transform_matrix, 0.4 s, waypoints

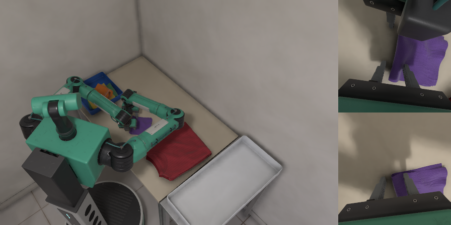R 548 -50 21, 2 -5 -100, 25 -97 5, 44. L 452 -78 22, 30 1 -95, 32 -94 9, 44. Base. Camera -449 -680 1543, 58 21 -79, 34 -94 0
right matrix: 0.968 0.250 0.016 0.548 0.250 -0.967 -0.050 -0.050 0.003 0.052 -0.999 0.021; gripper: 0.044
left matrix: 0.899 0.320 0.301 0.452 0.331 -0.944 0.015 -0.078 0.288 0.086 -0.954 0.022; gripper: 0.044
base: 0.000 0.000 0.000

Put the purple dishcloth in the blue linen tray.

right matrix: 0.968 0.250 0.016 0.547 0.251 -0.967 -0.050 -0.050 0.003 0.052 -0.999 0.012
left matrix: 0.899 0.319 0.300 0.454 0.330 -0.944 0.015 -0.078 0.288 0.086 -0.954 0.014
